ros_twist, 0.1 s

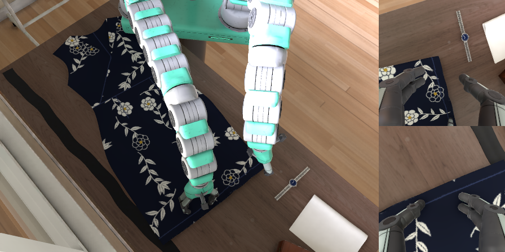R 849 121 787, 30 7 -95, 37 -93 5, 64, tips 0 -41 146, 12 40 147, -12 40 147. L 699 312 870, 2 22 -98, 89 44 12, 65, tips 0 42 146, 12 -41 147, -12 -41 147. Camera 1065 95 1878, -42 -3 -91, -11 99 2

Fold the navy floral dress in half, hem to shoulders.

right_twist: {linear: {x: 0.007, y: 0.006, z: -0.017}, angular: {x: 0.00, y: 0.00, z: 0.00}}
right_gripper: {position: 0.064}
right_thumb: {thumb_x: 0.000, thumb_y: 0.000, thumb_z: 0.000}
right_index: {index_x: 0.000, index_y: 0.000, index_z: 0.000}
right_middle: {middle_x: 0.000, middle_y: 0.000, middle_z: 0.000}
left_twist: {linear: {x: -0.003, y: 0.003, z: -0.013}, angular: {x: 0.04, y: 0.16, z: -0.33}}
left_gripper: {position: 0.065}
left_thumb: {thumb_x: 0.000, thumb_y: 0.000, thumb_z: 0.000}
left_index: {index_x: 0.000, index_y: 0.000, index_z: 0.000}
left_middle: {middle_x: 0.000, middle_y: 0.000, middle_z: 0.000}
